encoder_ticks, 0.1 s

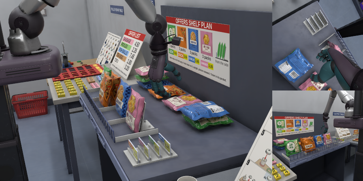R joints 19 46 4 101 0 30 148, 537 -120 164, 63 19 -76, -73 -20 -65, 60, tips 15 9 124, 21 84 125, 4 84 125, -12 85 122, -27 87 109. Torso joints 888. Base. Camera 71 -1219 527, 27 92 -30, 95 -31 -8
2262,2567,2091,3200,2044,2392,3734,60,15,9,124,21,84,125,4,84,125,-12,85,122,-27,87,109,888,0,0,2048

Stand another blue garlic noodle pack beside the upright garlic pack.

2265,2602,2062,3181,2097,2333,3812,60,15,9,124,21,85,125,4,85,125,-12,85,122,-27,86,109,889,0,0,2048
